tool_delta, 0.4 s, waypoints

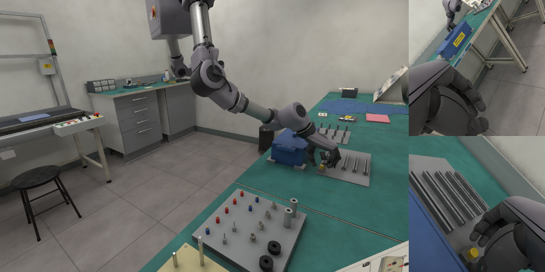R 408 390 662, 6 100 -2, 97 -7 -24, 31, tips 15 24 124, 23 70 126, 5 70 126, -11 40 66, -27 37 59. L 123 293 1470, 8 99 -7, -29 9 95, 8, tips 15 -35 124, 21 -58 125, 5 -58 125, -11 -40 66, -27 -38 59. Base. Camera 427, -2 36 93, 100 6 0

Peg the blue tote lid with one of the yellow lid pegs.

R500501504500500501501t500501501i500499500m500499500r500500499l500500500 L500500500500501500499t500500500i500500500m500500500r500500500l499500500 B500500500
